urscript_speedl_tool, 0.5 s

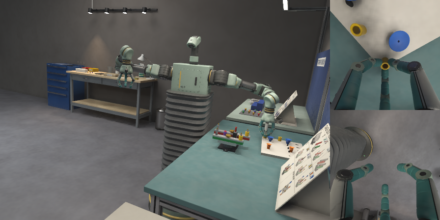R -268 243 1746, 0 100 0, -94 0 35, 63, tips 0 -39 147, 34 20 147, -34 20 147. L 710 473 1539, 1 100 0, -45 0 -89, 16, tips 0 16 145, 13 -8 145, -14 -8 145. Base. Camera 513, 2 23 97, 100 -7 0

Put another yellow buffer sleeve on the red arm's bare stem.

speedl(in_tool([0.000, 0.000, 0.000, 0.00, 0.00, 0.00]), a=5) # right
rq_move(143) # right
set_thumb([0.000, 0.000, 0.000]) # right
set_index([0.000, 0.000, 0.000]) # right
set_middle([0.000, 0.000, 0.000]) # right
speedl(in_tool([-0.025, 0.066, -0.138, 0.00, 0.00, 0.00]), a=5) # left
rq_move(255) # left
set_thumb([0.000, -0.024, -0.014]) # left
set_index([-0.030, 0.018, -0.020]) # left
set_middle([0.028, 0.016, -0.019]) # left
set_base([0.000, 0.000, 0.000])
